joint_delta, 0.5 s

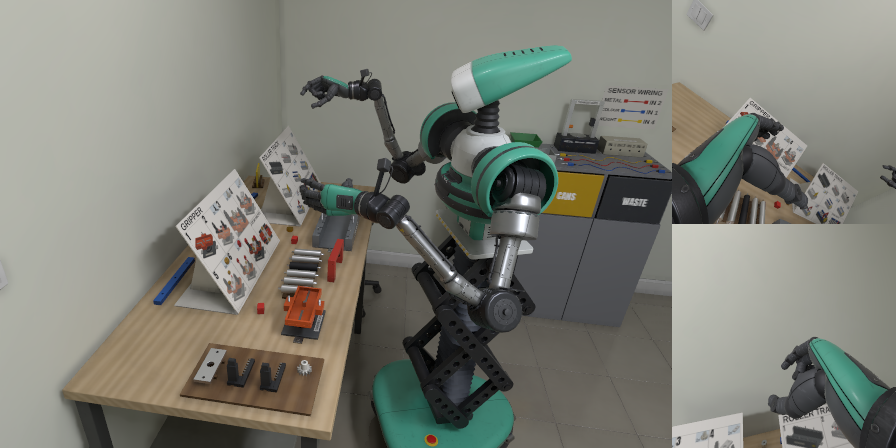R joints 14 42 37 136 38 -74 58, 451 -410 1325, 83 25 -50, 52 -67 53, 28, tips 15 16 125, 16 76 126, 6 44 74, -10 40 66, -21 39 60. L joints 16 31 -3 129 69 -50 68, 460 78 1226, 9 -99 -10, -100 -9 -2, 96, tips 15 12 123, 21 -106 124, 4 -106 125, -13 -107 122, -28 -104 102. Torso joints 334. Base. Camera 629 1160 1686, -16 -87 -47, -99 16 3

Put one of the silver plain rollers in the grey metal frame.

R332472458481649718125488t500506499i499495500m501500500r500501500l500500499 L500500500500500500501500
